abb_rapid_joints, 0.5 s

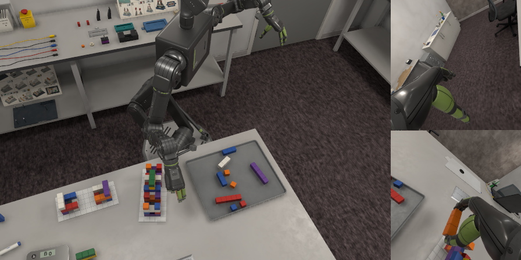R joints -4 24 56 118 20 -97 4, 280 -583 183, 0 0 -100, 68 -73 0, 69, tips 15 5 124, 24 89 125, 7 89 125, -10 42 56, -22 42 51. L joints 20 72 12 134 73 -98 38, 368 344 367, 0 0 -100, -100 0 0, 96, tips 15 12 123, 21 -106 124, 4 -106 125, -13 -107 122, -28 -104 102. Torso joints 445. Base. Camera 542 -1142 1469, -21 55 -81, 90 42 6
T_ROB_R: MoveAbsJ [-3.8,24.0,55.5,117.9,19.6,-96.6,4.4], vmax, fine, tool0;
T_ROB_R: g_MoveTo 69.0;
T_ROB_R: Set_thumb [15.1,4.7,124.4];
T_ROB_R: Set_index [23.7,88.7,125.4];
T_ROB_R: Set_middle [6.7,88.6,125.0];
T_ROB_R: Set_ring [-10.3,42.0,56.1];
T_ROB_R: Set_little [-21.9,41.5,51.0];
T_ROB_L: MoveAbsJ [19.5,71.5,12.5,133.6,73.3,-97.9,37.7], vmax, fine, tool0;
T_ROB_L: g_MoveTo 96.0;
T_ROB_L: Set_thumb [15.0,12.0,123.1];
T_ROB_L: Set_index [21.1,-105.6,124.2];
T_ROB_L: Set_middle [4.0,-106.2,125.3];
T_ROB_L: Set_ring [-12.6,-106.9,121.5];
T_ROB_L: Set_little [-28.2,-104.4,102.2];
Set_torso [444.7];
Set_base [0.0,0.0,0.0];

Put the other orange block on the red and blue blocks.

T_ROB_R: MoveAbsJ [-13.0,28.3,80.9,114.7,35.3,-101.7,-10.7], vmax, fine, tool0;
T_ROB_R: g_MoveTo 54.5;
T_ROB_R: Set_thumb [16.8,37.1,120.5];
T_ROB_R: Set_index [22.6,72.4,124.5];
T_ROB_R: Set_middle [6.3,71.3,122.1];
T_ROB_R: Set_ring [-10.5,42.2,56.0];
T_ROB_R: Set_little [-21.2,40.8,51.4];
